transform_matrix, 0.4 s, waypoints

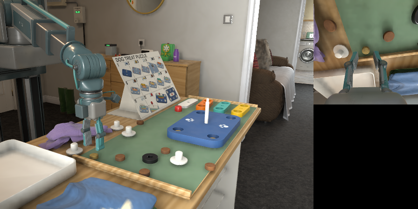R 624 -253 57, 0 0 -100, 98 -17 0, 42. Camera 1121 -847 389, -42 87 -27, 90 44 1
matrix: 0.174 0.985 0.000 0.624 0.985 -0.174 0.003 -0.253 0.003 -0.001 -1.000 0.057; gripper: 0.042

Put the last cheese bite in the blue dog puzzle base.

matrix: 0.174 0.985 -0.001 0.623 0.985 -0.174 0.000 -0.253 0.000 -0.001 -1.000 0.029
